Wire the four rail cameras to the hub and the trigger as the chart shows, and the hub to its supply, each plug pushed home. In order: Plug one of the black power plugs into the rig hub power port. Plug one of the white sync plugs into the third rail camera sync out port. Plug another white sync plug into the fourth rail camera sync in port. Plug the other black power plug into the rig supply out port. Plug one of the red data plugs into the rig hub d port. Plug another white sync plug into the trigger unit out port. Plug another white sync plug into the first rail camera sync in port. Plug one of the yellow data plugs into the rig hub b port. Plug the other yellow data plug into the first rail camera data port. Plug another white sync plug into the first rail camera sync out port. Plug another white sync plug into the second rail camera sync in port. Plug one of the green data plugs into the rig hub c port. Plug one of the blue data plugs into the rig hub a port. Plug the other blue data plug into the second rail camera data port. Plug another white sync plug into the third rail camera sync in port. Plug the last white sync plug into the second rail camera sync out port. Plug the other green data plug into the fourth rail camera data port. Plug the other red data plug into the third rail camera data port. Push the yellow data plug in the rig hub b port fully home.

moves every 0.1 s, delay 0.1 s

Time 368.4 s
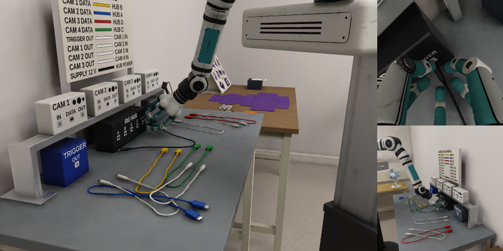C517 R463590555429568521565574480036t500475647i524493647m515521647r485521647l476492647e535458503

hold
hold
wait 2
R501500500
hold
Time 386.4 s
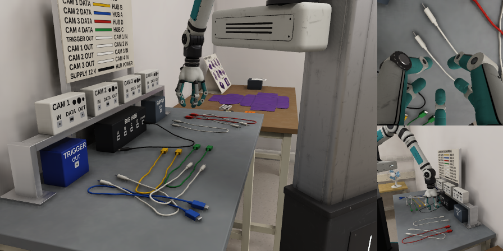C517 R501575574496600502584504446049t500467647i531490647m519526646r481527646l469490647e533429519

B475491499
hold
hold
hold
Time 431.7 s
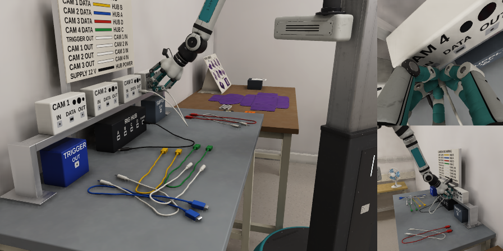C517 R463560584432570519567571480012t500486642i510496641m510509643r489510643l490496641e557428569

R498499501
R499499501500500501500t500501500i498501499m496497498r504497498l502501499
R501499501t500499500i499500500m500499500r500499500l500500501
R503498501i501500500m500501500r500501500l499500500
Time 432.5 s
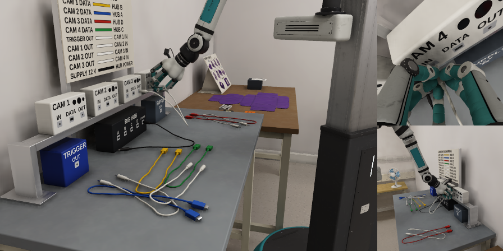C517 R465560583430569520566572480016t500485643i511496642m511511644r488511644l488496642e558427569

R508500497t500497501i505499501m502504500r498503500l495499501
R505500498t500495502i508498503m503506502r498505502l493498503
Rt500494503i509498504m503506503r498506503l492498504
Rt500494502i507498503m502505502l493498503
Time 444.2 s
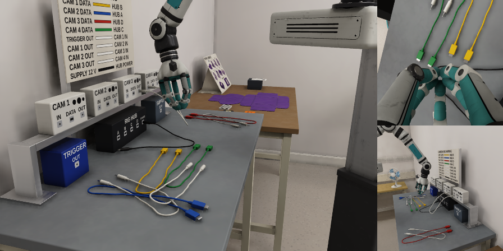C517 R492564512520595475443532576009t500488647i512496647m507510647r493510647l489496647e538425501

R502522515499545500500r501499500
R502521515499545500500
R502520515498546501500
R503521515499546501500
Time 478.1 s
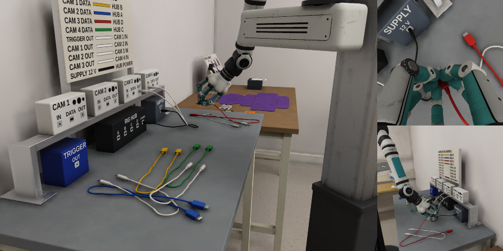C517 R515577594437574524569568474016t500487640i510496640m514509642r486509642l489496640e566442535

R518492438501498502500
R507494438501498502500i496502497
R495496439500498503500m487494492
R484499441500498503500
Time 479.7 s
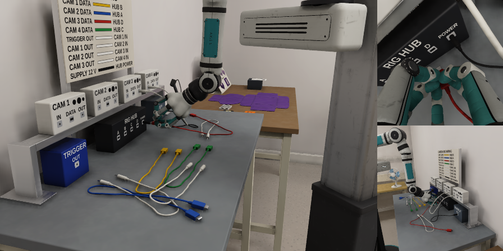C517 R467585541424561522559579482015t500488640i508498639m515509642r486509642l492497639e528445515

R485506505
R492504503
R495501501
hold
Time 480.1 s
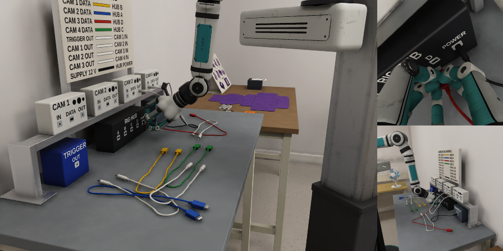C517 R460588543424561522558579482015t500488640i508498639m515509642r486509642l492497639e525450513

R501499500
hold
hold
hold
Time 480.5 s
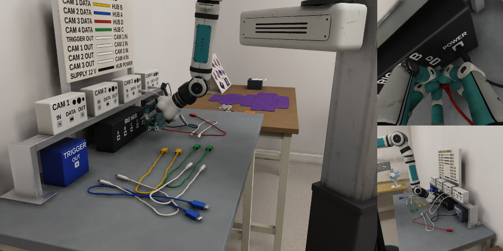C517 R460588543424561522558579482015t500488640i508498639m515509642r486509642l492497639e525451513

hold
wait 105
R498499500
R496500499500501500500
R496500499
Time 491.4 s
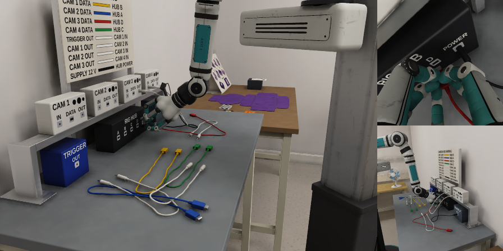C517 R459588543424561523558580482015t500488640i508498639m515509642r486509642l492497639e525451513

R497500499501501500500
R497499501
R497499501
R497499501
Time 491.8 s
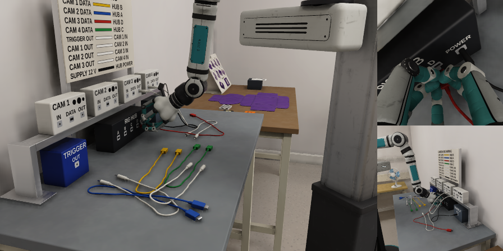C517 R457588543424561524558580482015t500488640i508498639m515509642r486509642l492497639e524451511

R497499500
hold
hold
hold
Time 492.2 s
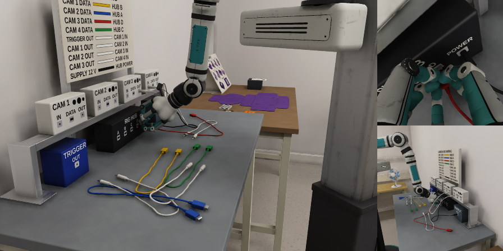C517 R456588543424561524558579482015t500488640i508498639m515509642r486509642l492497639e523452511

hold
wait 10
R498498501
R497499501
R496499501
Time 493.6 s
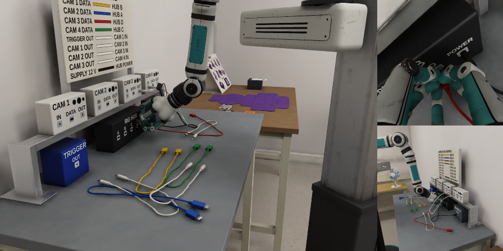C517 R456588544424561524558579482015t500488640i508498638m515509642r486509642l492497639e523452511

R496499501
R495499502
R495499502t500499501i499500500m489497496r510497496l501501500
R496498502t500500501i498500499m488496495r510496495l502501499
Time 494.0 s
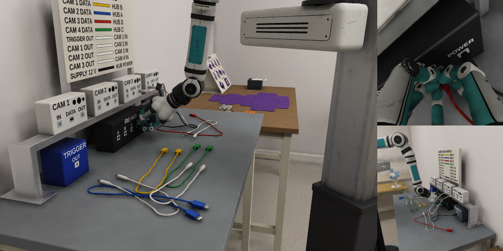C517 R455589544425561524558579481015t500488640i507498638m515509642r486509642l492497639e523452511

R497496501t500501500i498501499m489494494r509493494l503501498
R498496500500500500500t500498501i501500501m491497497r506497497l499500501
R500497500t500492504i510497505m496505501r501504502l491497505
R502498499500499499500t500485505i518494507m502512504r498513504l482494507
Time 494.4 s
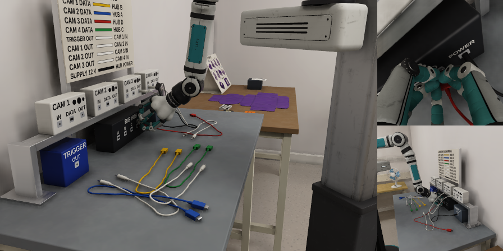C517 R455588544425562524559579481017t500486641i508497639m515509642r486509642l491497640e523451511

R505500499499499498500t500487504i518494506m503514504r497514504l482495506
R508502498499499497500t500490503i512496504m504512504r496513504
R508502498499499496500t500492503m502510503r498510503
R507501498499499496500t500494502m500503501r500503501
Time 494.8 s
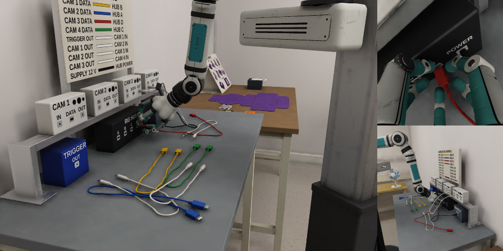C517 R457589543427564522562576481042t500473646i526491646m518523647r482524647l474492646e523450511

R505500498499499497500t500499500m499499499r501499499
R503500499m499497499r501497499
Rt500502499
Rt500501500
Rt500501500
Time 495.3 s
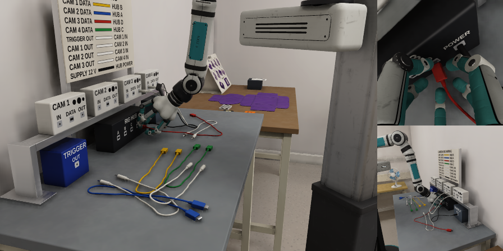C517 R458590543429567521565574481043t500471647i527491647m517523647r483524647l473491646e524449511

Rt500501500i498501500m499498500r501498500l501500500
R503498499t500505500i495502500m497496500r503496500l505501500
R504498499t500508500i494502500m495493500r505493500l508502500
R503498500t500510500i492503500m493491500r506491500l510503500
R501499500t500510500i495502500m496495500r506491500l510503500
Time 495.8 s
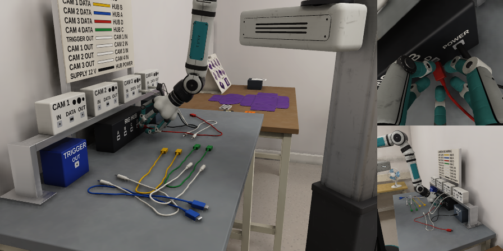C517 R459589543429567521565574481031t500477647i523493647m514519647r486519647l478493647e524449511

R500499501t500505500i495502500m496495500r503495500l505502500
R499498501t500504500i494502500m497496500r503497500l504501500
R498497501t500503499i495501498m496495498r503496498l504501498
R496496502t500505497i492502496m495492495r506492495l508502496
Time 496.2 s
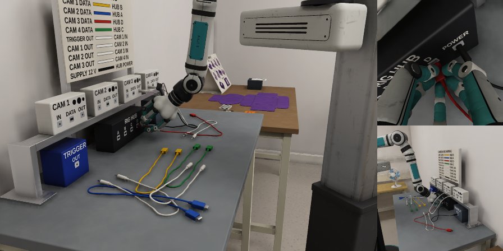C517 R459589543429568521565574481017t500485647i516495647m510514648r490514648l484495647e524449511

R494495503t500501500i498500500m499498499r501498499l502500500
R492494504t500499501m499498499r501498499l501500500
R490495505m498497499
R489496504r501495499
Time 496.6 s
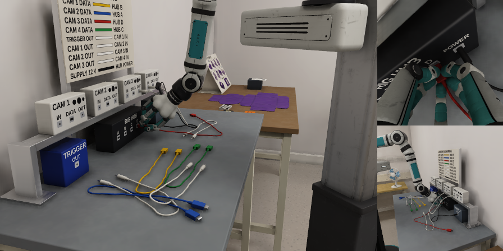C517 R458588544430568520565573481018t500486646i514495647m510516648r491516648l486495647e524448511

R491497503m498493498r501493498
Rm498492497r502492497
Rm498491496r502490496
R493497503m498490496r502489496
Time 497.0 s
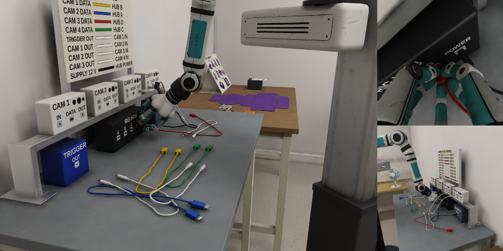C517 R457588544430569520566573480020t500486646i514495647m509517648r490517648l486495646e524449511

R497497502m498489496r502488496
R500497501t500498500i502500500m499490496r501490496l498500500
R501498501t500495500i506499499m500493496r499493496l495499500
R501498500t500498500i503500499m499492496r501492496l497501500
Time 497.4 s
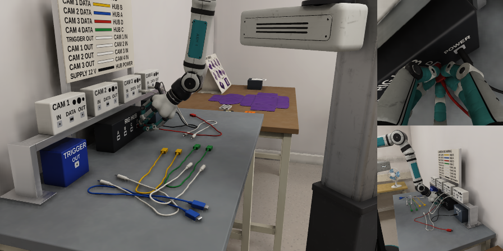C517 R458589544430568520566573481016t500485646i515495647m510513647r490513647l485494647e524448511

R502497500t500496500i504499500m501497497r499496497l495500500
R504497500t500498500i501499500l498500500
R504497500t500495500i504499500m503503499r498502498l496498500
R504498499t500493500i506498500m505509501r496507499l494498500
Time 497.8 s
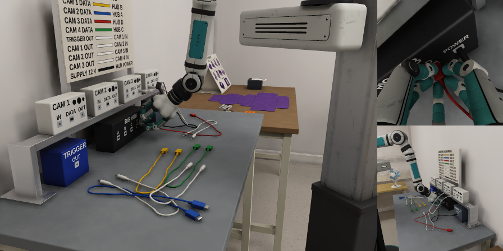C517 R458588544429567521565574481017t500481646i518494646m510510644r488510645l481494646e524448511

Rm505510502r495509500
Rm503508502r497509502
Rm501505502r499506503
hold
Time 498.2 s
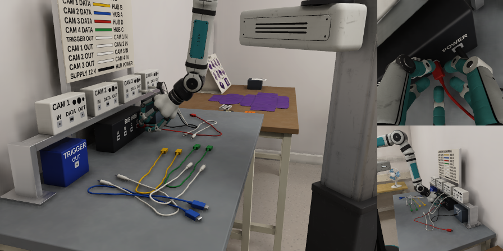C517 R459588544429567521565574481034t500474646i524492646m515519645r484519645l475492646e525448511

R503497499t500499500i501499500m501502501r500502501
R507485497500499499500
R512473495499498498500t500498500i502499500m501501500r499501500l498499500
R518469489499493496500m501501500
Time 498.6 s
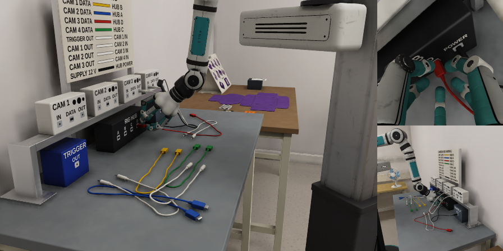C517 R461584543429568520566573482038t500473646i525491646m515522647r484522646l475492646e525445511

R525472481498488492500i502500500m501501500r499501500l498499500
R530474475498483489500t500499500m501501500
R532476471498479487500
R527482469499474488500
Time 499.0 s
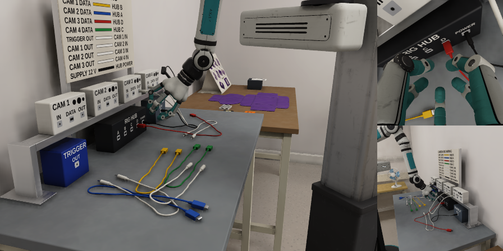C517 R471573534436577505577564494041t500472646i527491646m516523647r483523647l473491647e531429510

R520487467501470490500
R515492466501468491500
R509495465502465493500t500501500
R504498463502462494500
